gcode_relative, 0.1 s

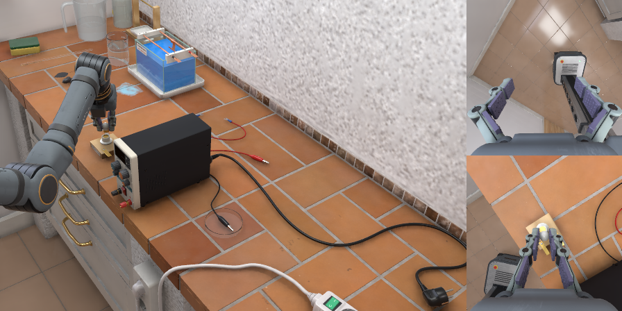R 688 -298 83, 39 8 -92, 21 -98 0, 18. L 402 338 267, 0 0 -100, 0 -100 0, 106. Camera -479 -742 908, 80 7 -60, 13 -99 5

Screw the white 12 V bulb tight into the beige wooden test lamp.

T1 G91 G1 X1.0 Y0.3 Z-1.6 A-0.2 B-0.2 C3.8 S15.1
